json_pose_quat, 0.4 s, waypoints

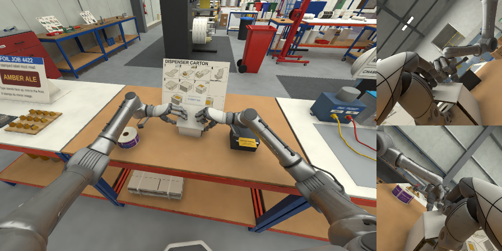R 643 -98 951, 28 68 -68, 15 67 73, 45, tips 8 -15 131, 23 45 69, 7 47 80, -11 43 71. L 678 -21 951, -7 -80 -59, 26 56 -79, 59, tips 12 -11 133, 24 -86 135, 7 -86 135, -7 -84 134. Base. Camera 139 -8 1430, 72 -7 -69, -9 -100 0
{"right": {"position": [0.643, -0.098, 0.951], "rotation": [0.103, 0.125, 0.908, 0.387], "gripper": 0.045, "thumb": [0.008, -0.015, 0.131], "index": [0.023, 0.045, 0.069], "middle": [0.007, 0.047, 0.080], "ring": [-0.011, 0.043, 0.071]}, "left": {"position": [0.678, -0.021, 0.951], "rotation": [0.029, 0.130, 0.883, -0.450], "gripper": 0.059, "thumb": [0.012, -0.011, 0.133], "index": [0.024, -0.086, 0.135], "middle": [0.007, -0.086, 0.135], "ring": [-0.007, -0.084, 0.134]}, "base": [0.000, 0.000, 0.000]}

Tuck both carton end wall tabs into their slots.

{"right": {"position": [0.644, -0.094, 0.952], "rotation": [0.104, 0.125, 0.908, 0.387], "gripper": 0.044, "thumb": [0.008, -0.014, 0.131], "middle": [0.007, 0.047, 0.081]}, "left": {"position": [0.677, -0.025, 0.951], "gripper": 0.062, "thumb": [0.012, -0.007, 0.136], "index": [0.024, -0.086, 0.136], "middle": [0.006, -0.085, 0.136], "ring": [-0.007, -0.083, 0.133]}}
